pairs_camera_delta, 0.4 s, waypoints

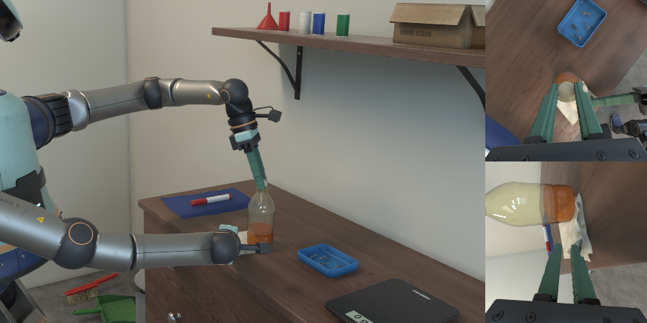R -26 188 1316, 7 8 99, -16 98 -7, 14. L 47 53 1339, 29 94 17, -23 25 -94, 24. Camera 581, 3 -96 -28

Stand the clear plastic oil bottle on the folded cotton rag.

R: position x=+3 y=-1 z=+4 rotation rx=+0.0 ry=+0.1 rz=+0.0 | L: position x=+0 y=+2 z=+1 rotation rx=+0.1 ry=-0.1 rz=+0.1 grip=-15
